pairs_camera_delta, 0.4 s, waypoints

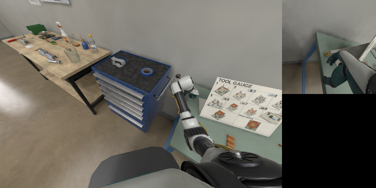R 370 25 755, 0 67 75, 95 -24 22, 46, tips 15 17 124, 23 77 125, 6 77 126, -10 40 66, -22 39 60. Base. Head -12 48. Camera 1502, 0 -66 -75

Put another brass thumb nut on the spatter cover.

position x=+78 y=-27 z=+42 rotation rx=+0.4 ry=+0.7 rz=+0.7 grip=+1 thumb thumb_x=+0 thumb_y=+0 thumb_z=+0 middle middle_x=+0 middle_y=+0 middle_z=+0 ring ring_x=+0 ring_y=+0 ring_z=+0 little little_x=+1 little_y=+0 little_z=-1 | base forward=+0 left=+0 turn_left=+0.0
